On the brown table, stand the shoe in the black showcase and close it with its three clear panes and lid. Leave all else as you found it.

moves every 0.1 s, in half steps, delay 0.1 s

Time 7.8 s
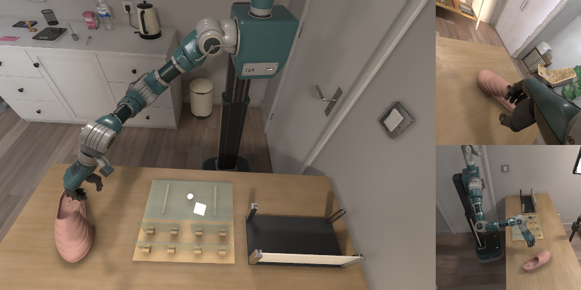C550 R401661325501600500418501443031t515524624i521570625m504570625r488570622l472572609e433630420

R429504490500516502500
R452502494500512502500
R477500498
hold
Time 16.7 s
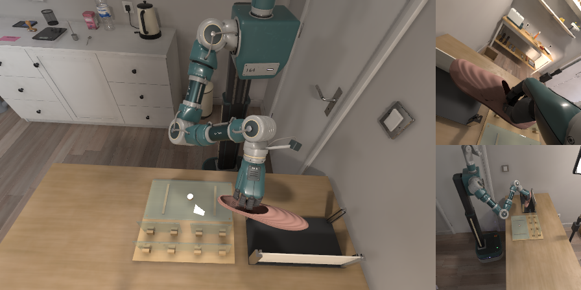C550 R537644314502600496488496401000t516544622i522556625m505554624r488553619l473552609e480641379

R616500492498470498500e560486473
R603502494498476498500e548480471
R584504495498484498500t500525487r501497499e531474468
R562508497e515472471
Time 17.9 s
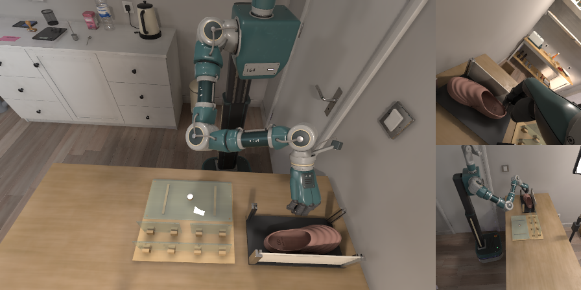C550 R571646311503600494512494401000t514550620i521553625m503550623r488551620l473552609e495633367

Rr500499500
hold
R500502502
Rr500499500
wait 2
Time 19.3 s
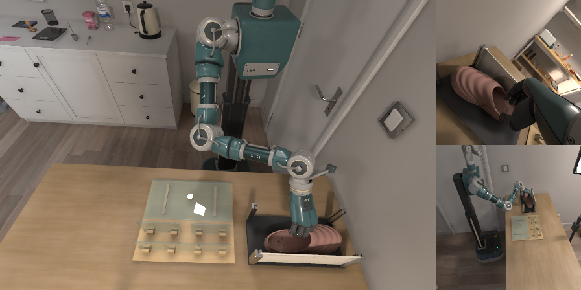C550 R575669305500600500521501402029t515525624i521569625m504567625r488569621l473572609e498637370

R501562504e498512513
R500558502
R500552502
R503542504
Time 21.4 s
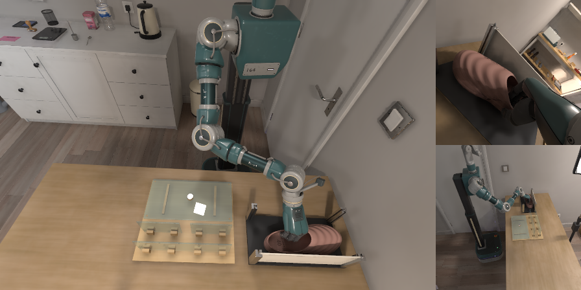C550 R576686305500600500521500402004t515536624i521556625m504554625r488553622l472555609e499641375

Rt500499500i500495500m500500499r500499500
Rt501508497i500496498m501497498r500498499l500497500
R501500504t503523490i499490494m501493496r500497498
Rt505536481i499483491m501490495r501495498
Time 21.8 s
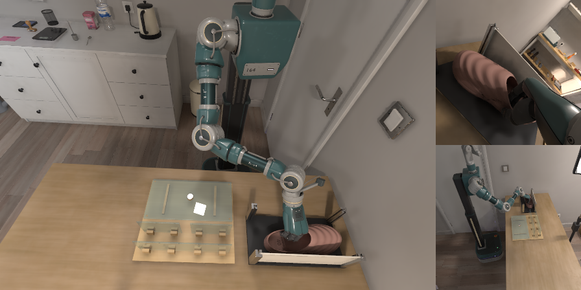C550 R576686305500600500521500402001t515537624i521554625m504553625r488552622l473552609e499641374

Rt505537480i499481491m500489495r501495498
Ri500481491
Ri502480490m501489494
Rt504534481
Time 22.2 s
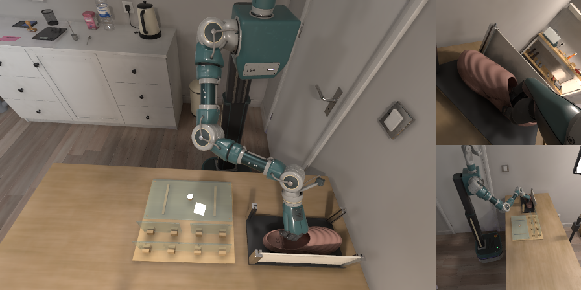C550 R576686305500600500521500402000t516540623i521554625m502551625r488550621l473550609e499641375

hold
hold
R500486502
R498474502
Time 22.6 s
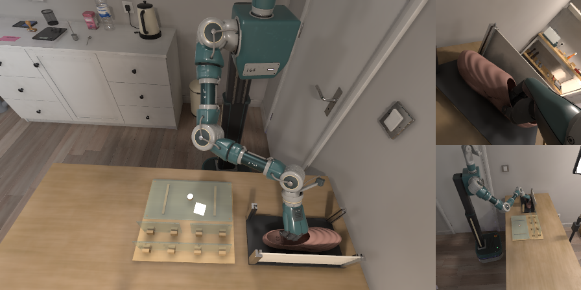C550 R576686305500600500521500402000t517541623i521554625m503551625r488550621l473550609e499641375

R493476505500506500500
R488486510500510500500t502532482
R486492515500512500500
R486498513498512500500t501532482i499478489
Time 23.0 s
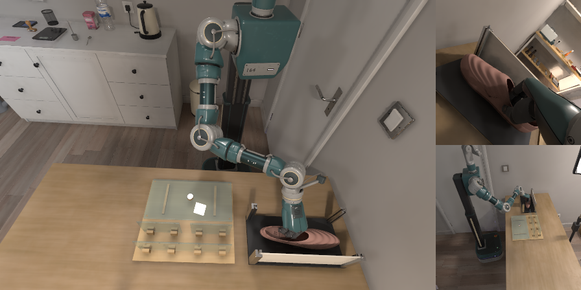C550 R573682306500600500516500401000t517542623i521555625m503551624r488549620l473550609e498641375

R488506510498510500500
R493512507500506500500
R497516505
R501516504
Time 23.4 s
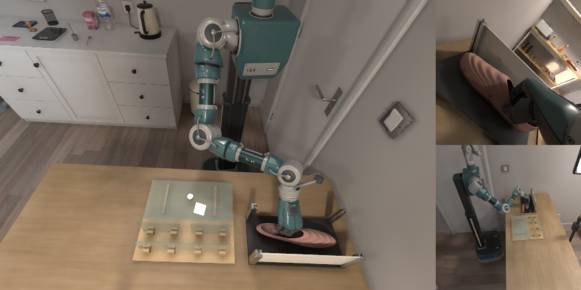C550 R571684308500600500510500401000t517542623i520554625m503551624r488549621l473550609e497643376

R500510502
R502504502
hold
hold
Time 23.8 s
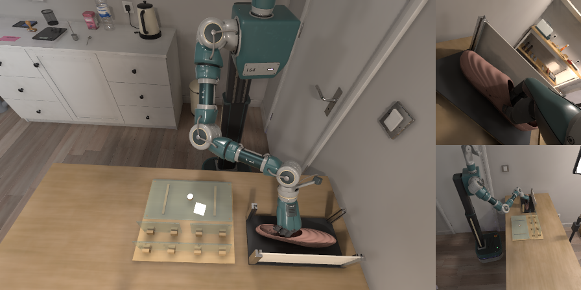C550 R571686308500600500510500401000t516542623i520554625m503551624r488549621l473550609e497643377

Rt500531483
hold
R500502502t500524488i500483492m501492496r500498499
Rt500509497i500494498m500497499r500499500
Rt499500500i498500500m500501500r500501500l500501500
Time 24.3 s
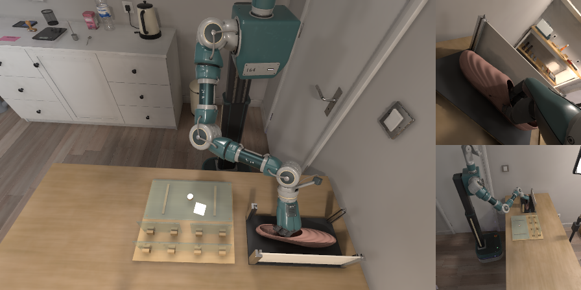C550 R571686308500600500510500401000t518541623i525554625m503550624r488548620l473550609e497643377

Rt498500499i495502500m500502500r500502500l500502500
Rt499500499i499503500m500502500r500502500l500503500
Rt499499499i499503500m500502500r500502500l500503500
Rt499495500i499506500m500507500r500505500l500506500
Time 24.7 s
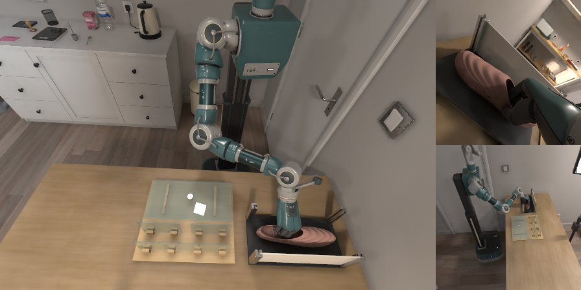C550 R571686308500600500510500401001t517539623i521556625m503553625r488551621l473553609e497643377

Rt498489501i500509500m500512500r500510500l500513500
Rt498489501l500513500
Rt499494501m501506501r500510501
Rl500504500
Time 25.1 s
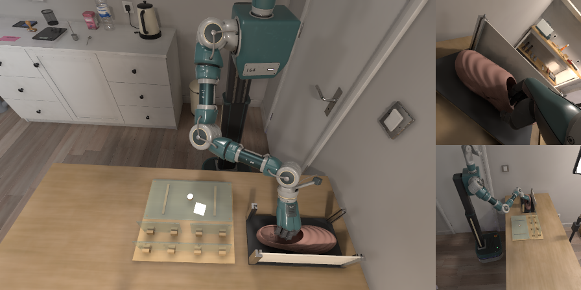C550 R571686308500600500510500401022t515528624i521565625m503565625r488561621l473566609e497643377

hold
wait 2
R502496502
R502478502
R502454502
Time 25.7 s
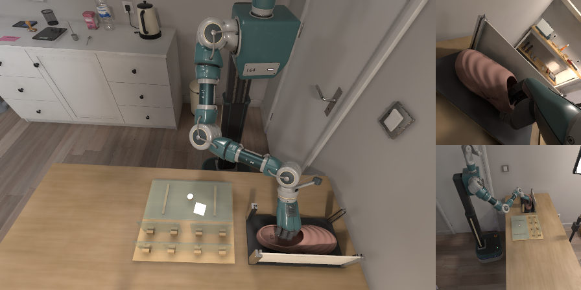C550 R571686308500600500510500401023t515528624i521566625m504566626r488566622l472568609e497643377

R500432502e496482478
R500418502e498476474
R502410502e503474471
R500408502e505474473
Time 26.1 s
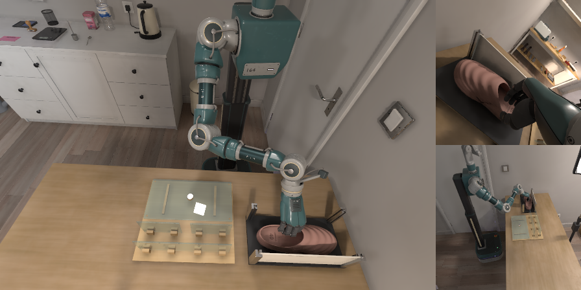C550 R571673308500600500510500401023t515528624i521566625m504566626r488566622l472568609e496640374

R490408502e499474474
R472416503e486476478
R432448506500502502500e450488494
R395478506500504500500e415500515
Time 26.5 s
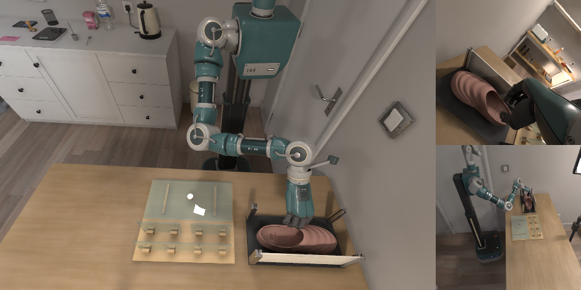C550 R568654308500600500510500401023t515528624i521566625m504566626r488566622l472568609e495635369

R375498505500504500500e397504528
R371502506
R373502506500502502500
R375500507500504502500
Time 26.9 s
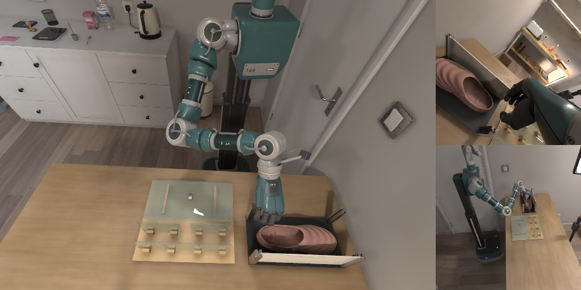C550 R543652309500600499508499400023t515528624i521566625m504566626r488566622l472568609e475635374

R377500507500504500500
R375502505502504500500
R373502506
R373500506500504502500e409458558
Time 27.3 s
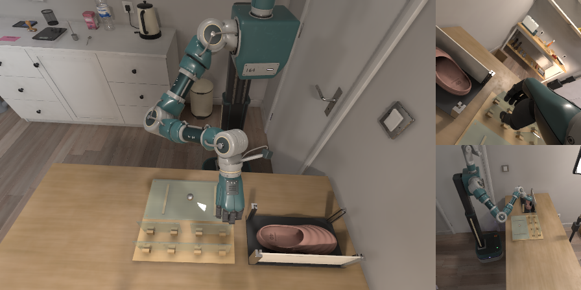C550 R516652309500600500505500400023t515528624i521566625m504566626r488566622l472568609e454632384

R375500507e413450562
R375500507500504500500e420446563
R375500505500504500500
R375500505
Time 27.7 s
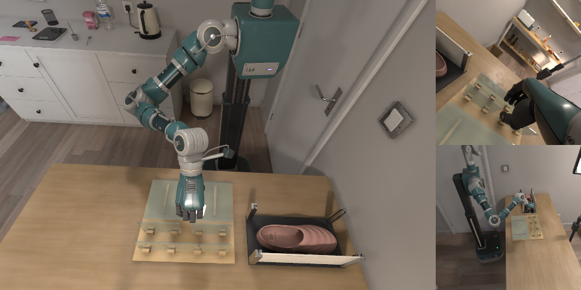C550 R489653310500600500503500400023t515528624i521566625m504566626r488566622l472568609e436623397

R375500505500504500500
R373500506
R375500505500504502500
R377500507500504502500
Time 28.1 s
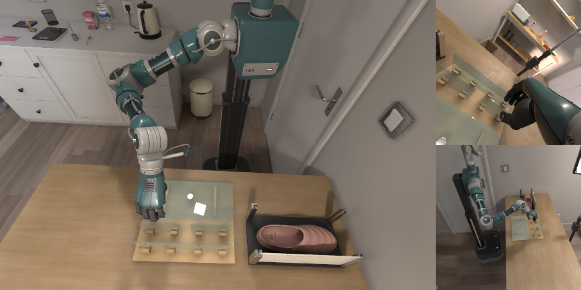C550 R462653311500600500501500400023t515528624i521566625m504566626r488566622l472568609e424609409

R392500507
R408498506498502500500
R430498504
R452498504500502500500
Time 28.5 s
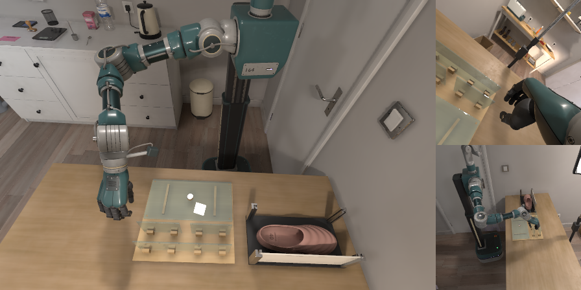C550 R438654312500600500499500400023t515528624i521566625m504566626r488566622l472568609e418595416

R476500502500502502500
hold
R503498504
hold
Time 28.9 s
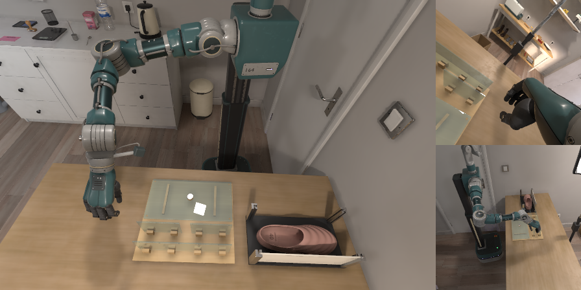C550 R431654311499600500498500400023t515528624i521566625m504566626r488566622l472568609e417591416

hold
hold
hold
B502504500
B506515500
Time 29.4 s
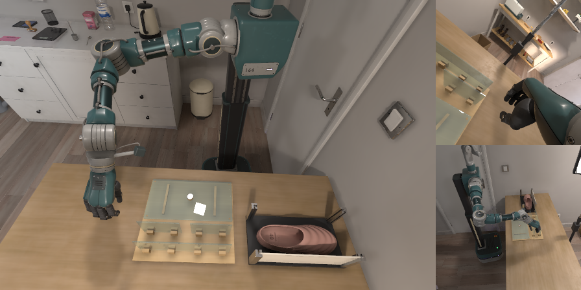C550 R432654312499600500497500400023t515528624i521566625m504566626r488566622l472568609e417591416

B512530501
B517543501
R510496500 B519550501
R504500501500500500500 B519549501
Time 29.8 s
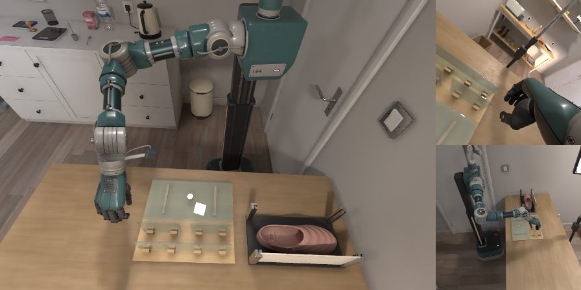C550 R442654309499600500498500400023t515528624i521566625m504566626r488566622l472568609e428591413

B516541501
B511527501
R492500503 B504511500
hold
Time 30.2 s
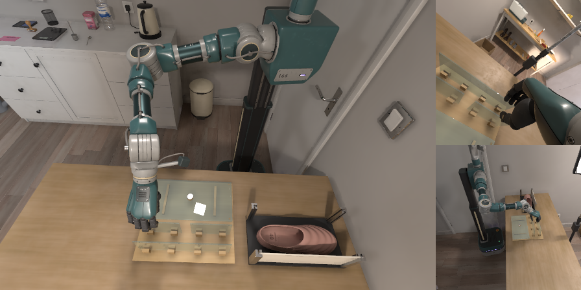C550 R463654304499600500498500400023t515528624i521566625m504566626r488566622l472568609e447591409

hold
hold
hold
hold
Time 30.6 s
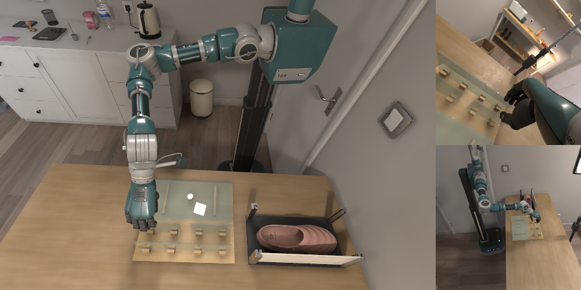C550 R460654304500600500498500400023t515528624i521566625m504566626r488566622l472568609e447591409

hold
hold
hold
hold
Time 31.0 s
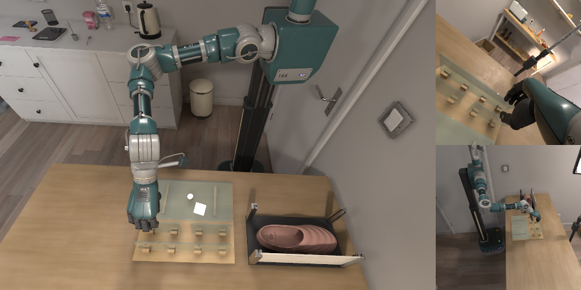C550 R462654304500600500498500400023t515528624i521566625m504566626r488566622l472568609e447591409

hold
R501516506
R497536509
R496558511
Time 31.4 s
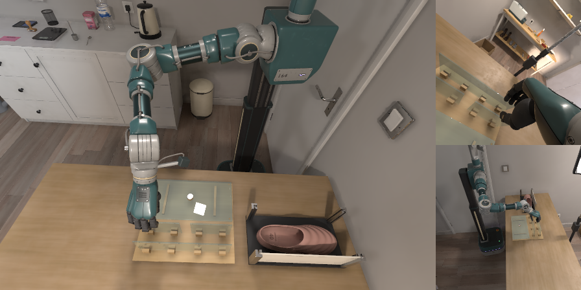C550 R462655304499600500498500400023t515528624i521566625m504566626r488566622l472568609e447591409

R493568509
R497566509500502498500
R499556506
R501546504
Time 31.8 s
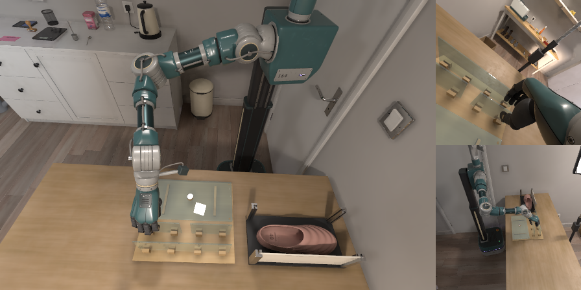C550 R460668305500600500497500400023t515528624i521566625m504566626r488566622l472568609e449600410

R503536504
R503520504
hold
hold
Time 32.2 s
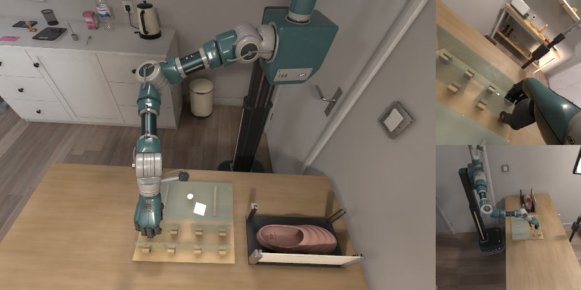C550 R460676306501600500497500400023t515528624i521566625m504566626r488566622l472568609e451606410

hold
hold
hold
R502496502
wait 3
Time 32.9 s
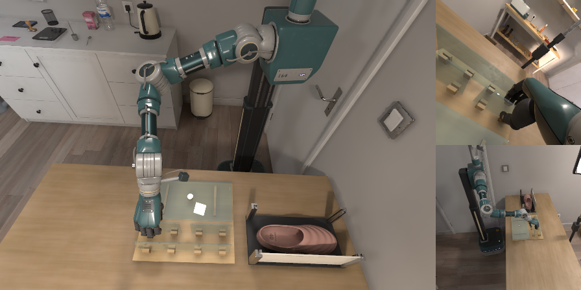C550 R460676306500600500497500400023t515528624i521566625m504566626r488566622l472568609e451606410

Rt500506500i500496500m500494500r500494500l500495500
hold
Rt500505500i500496500m500494500r500494500l500495500
Rt500505500i500495500m500494500r500494500l500495500
Rm500494500r500494500l500495500
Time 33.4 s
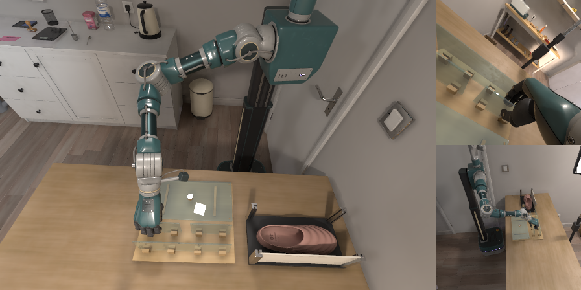C550 R460676306500600500497500400012t515533624i521562625m504559626r488559622l472563609e451606410

Rt500504500i500495500m500494499r500494500l500495500
Rt500505500i500495500m500494499r500495499l500495500
Rt500503500i500495500l500495500
Rt500500499i500495500m500500499r500499500
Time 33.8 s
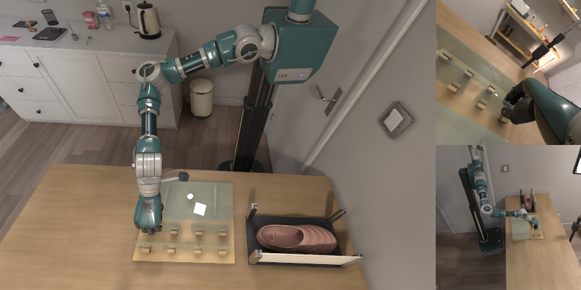C550 R460676306500600500497500400003t515537625i521555625m504553626r488553622l472556609e451606410

Rt500509497i500497499m500497499r500499499l500495500
Rt502524490i499490495m500494497r500497499
Rt504537481i499484491m501490495r500495498
Rt505539478i499481490m501488493r501495498l502497499
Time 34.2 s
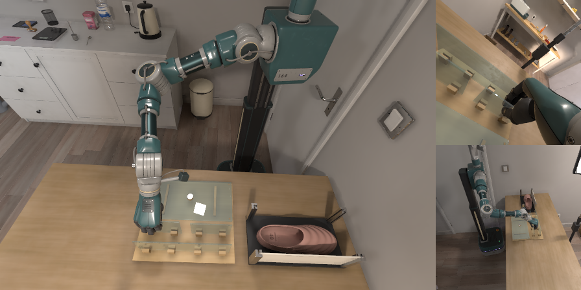C550 R460676306500600500497500400000t515539624i520552625m504553625r487553622l471552610e451606410

Rr501494497
hold
Rt506538479
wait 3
Rt507537479i499482491l501497499
hold
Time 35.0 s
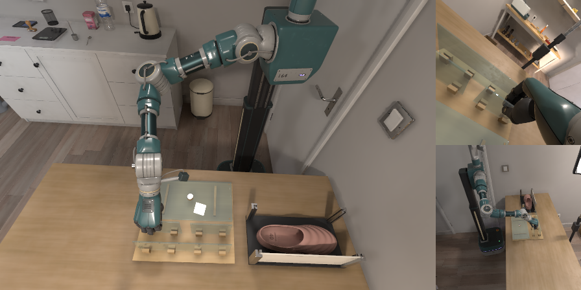C550 R460676306500600500498500400000t515540624i520552624m503552625r487552621l472551610e451606409

hold
Ri497482491m502489494
Rt505538479
hold
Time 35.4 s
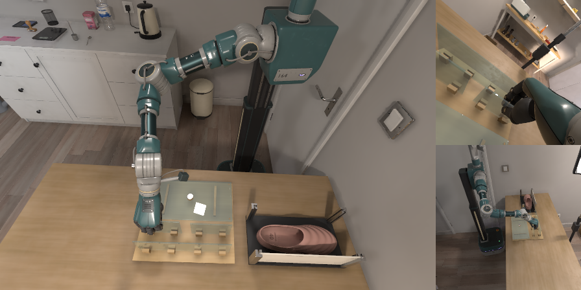C550 R460676306500600500498500400000t516539624i522552624m504552625r487552621l472551610e451606410

hold
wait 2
Re499496496
Re494480491
Re492470489
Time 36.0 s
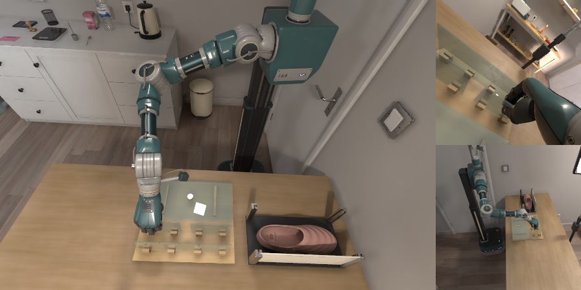C550 R460676306500600500498500400000t516539624i521552625m505552625r487552621l472551610e450605409

Re494470487
Re496474487
R502488502
R503470504
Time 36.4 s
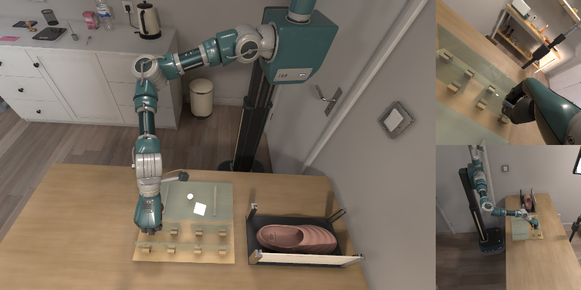C550 R460676306500600500498500400000t516539624i521552625m505552625r487552621l472551610e449599407

R503448504
R502430502
R502414502
R502398502t505536480
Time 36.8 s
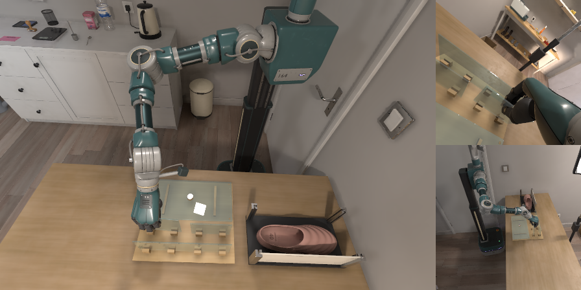C550 R460667306500600500498500400000t517541624i521554625m505552625r488550621l472550609e447591407

R506382501500500500500t504535480i499478489r500498499
R516374501500496500500t503535480
R543392503498486500500t502535480i499478489
R587432499498472502500t501535480r500499500
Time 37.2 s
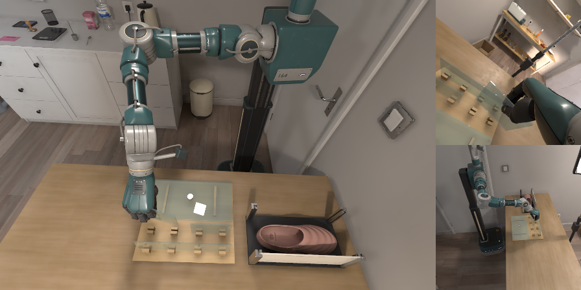C550 R461644306500600500498500400000t517541624i519555625m505552625r487549620l473549609e446573408

R623470497498462502500
R635490495496456501500e509628472
R637496494496456501500e521620460
R639496496496456501500
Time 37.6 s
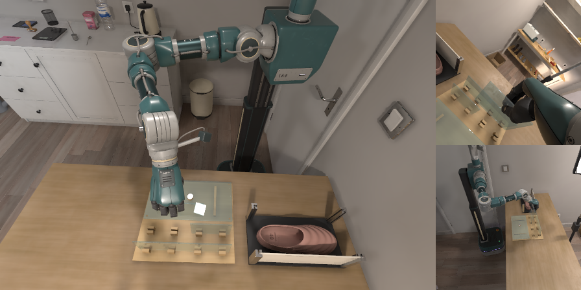C550 R483634305499600498523498403000t517541624i521555625m505552625r487549621l473549609e447586406

R642496498496454501500
R640496498496454503500
R637496496496456503500
R637496496496456501500
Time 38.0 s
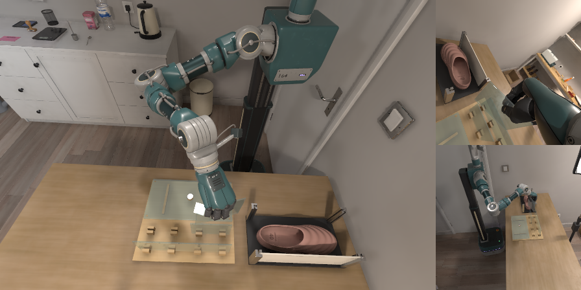C550 R513634303499600494554496416000t517541624i521555625m505552625r487549621l473549609e456606393

R637496496496456501500
R637496496496456501500
R637496496496456501500
R637496496496456501500
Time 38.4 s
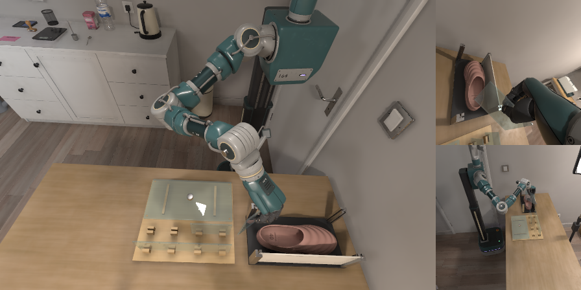C550 R542633302500600492578495438000t517541624i521555625m505552625r487549621l473549609e470616376

R638496498496454501500
R638496498496454501500
R637496496496456501500
R637496496494456501500
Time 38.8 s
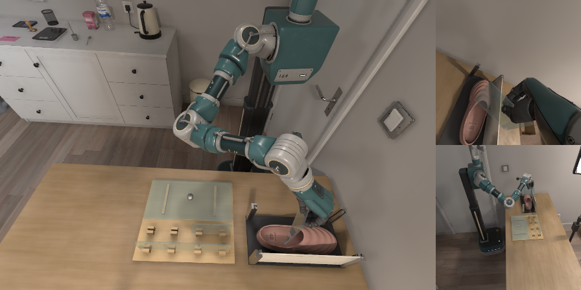C550 R571633301502599489594495467000t517541624i521555625m505552625r487549621l473549609e490619361

R635496497494456501500
R630496498496458501500
R617496498496464501500
R599498499496472499500
